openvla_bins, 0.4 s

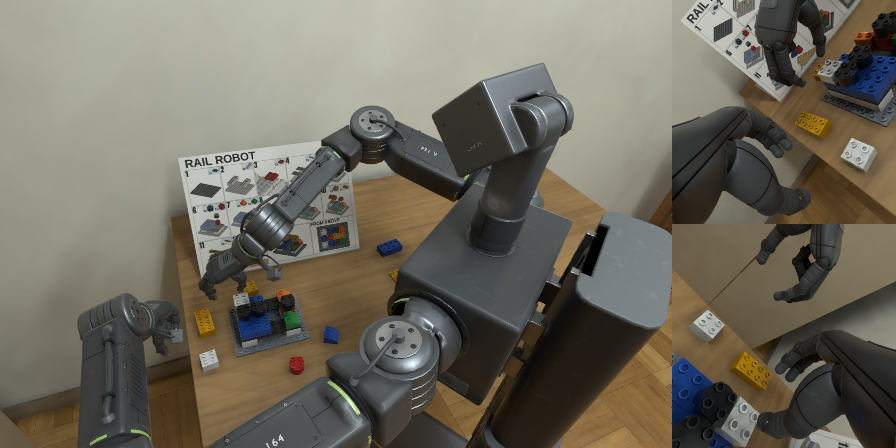R -230 141 877, -10 62 78, -95 17 -26, 41, tips 13 13 105, 20 66 105, 5 67 105, -8 34 55, -18 33 50. L -314 213 778, -4 76 64, 6 64 -76, 41, tips 13 -13 104, 20 -66 105, 6 -67 106, -9 -34 55, -18 -32 50. Base. Camera 789, 4 -76 -64

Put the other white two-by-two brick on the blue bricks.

145 112 140 122 131 129 131 128 128 128 128 128 128 128 128 128 128 128 128 128 128 128 128 128 128 128 128 128 129 128 128 128 128 128 128 128 128 128 128 128 128 128 128 128 128 128 128
